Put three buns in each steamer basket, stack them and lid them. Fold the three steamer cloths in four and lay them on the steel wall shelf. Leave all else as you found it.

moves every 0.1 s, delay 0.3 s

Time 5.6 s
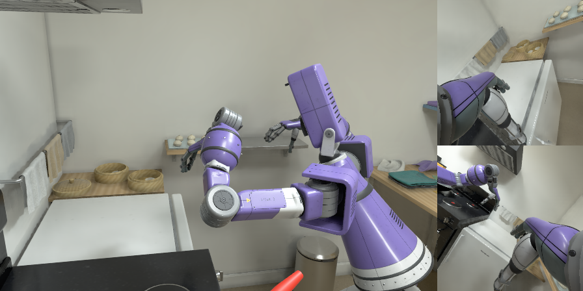C517 R567607612455588486416453474096t515488623i521606624m504606625r487607622e664623643 L488611541500600500586500449096t515512623i521394624m504394625r487393622e502609469

Re506492497
Re506493497
hold
Re506493497
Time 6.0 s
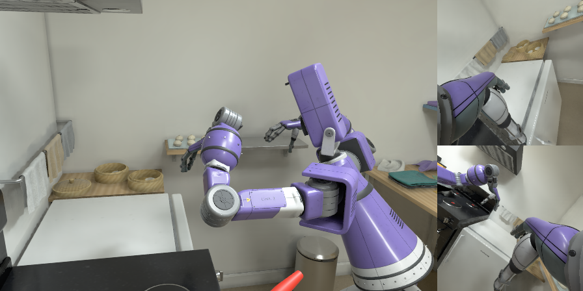C517 R567607612455588486416453474096t515488623i521606624m504606625r487607622e668619641 L488611541500600500586500449096t515512623i521394624m504394625r487393622e502608469

Re507491496
hold
Re505493496 Le499500500
R500500500e506491496
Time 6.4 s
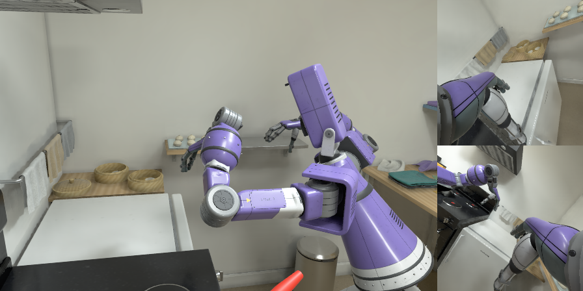C517 R567607612455588486416453474096t515488623i521606624m504606625r487607622e670616640 L488611541500600500586500449096t515512623i521394624m504394625r487393622e502608469

Re506490495 Le500498499
Re506491495
R500501500e506491495 Le499503502
Re506491495
